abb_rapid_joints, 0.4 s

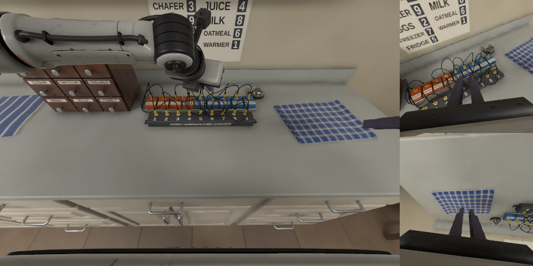R joints 92 108 -83 124 76 -62 29, 428 -504 154, 64 -10 -76, 16 99 0, 17. L joints 104 21 -95 105 60 -69 73, 569 -23 190, 67 -24 -70, -34 -94 0, 17. Torso joints 400. Base. Head 0 50. Camera 147 0 451, 64 0 -77, 0 -100 0
T_ROB_R: MoveAbsJ [92.4,108.1,-83.4,124.2,75.9,-61.8,29.2], vmax, fine, tool0;
T_ROB_R: g_MoveTo 16.7;
T_ROB_L: MoveAbsJ [104.1,21.2,-94.8,104.7,59.7,-68.8,72.5], vmax, fine, tool0;
T_ROB_L: g_MoveTo 17.4;
Set_torso [400.4];
Set_base [0.0,0.0,0.0];
Set_head [-0.1,50.0];

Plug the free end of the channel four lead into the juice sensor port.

T_ROB_R: MoveAbsJ [92.3,108.0,-83.5,124.3,75.8,-61.7,29.3], vmax, fine, tool0;
T_ROB_L: MoveAbsJ [106.2,22.7,-93.0,111.9,61.2,-73.3,76.5], vmax, fine, tool0;
Set_base [-0.1,0.0,0.0];
